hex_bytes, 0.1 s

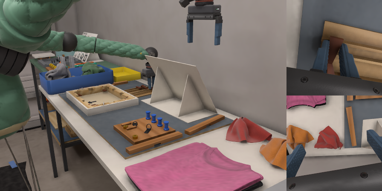R 210 121 1009, 0 100 0, -64 0 76, 110. L 35 484 1706, 0 100 0, -83 0 -55, 19. Base. Camera 530, -1 30 95, 100 4 0

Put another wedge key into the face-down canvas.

80080080080080080000075F89B7747FF7FC8F6FFF800800800
